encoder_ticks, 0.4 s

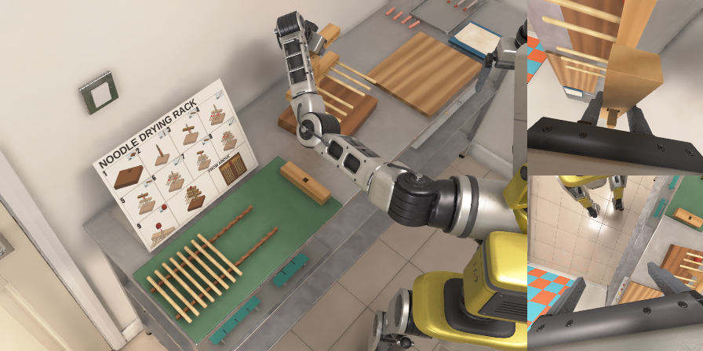R joints 117 5 -68 81 -64 115 -92, 340 29 445, 0 0 -100, 0 100 0, 110. L joints 68 46 -19 47 66 -85 -43, 621 477 266, 57 -29 -76, 45 89 0, 40. Torso joints 478. Base. Camera -570 426 1253, 58 10 -81, 17 -99 0
3378,2100,1271,2973,1316,3359,1000,110,2827,2570,1835,2586,2794,1076,1563,40,478,0,0,2048

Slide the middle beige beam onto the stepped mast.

3378,2100,1271,2974,1316,3359,1000,110,2821,2572,1837,2592,2795,1078,1564,1,478,0,0,2048
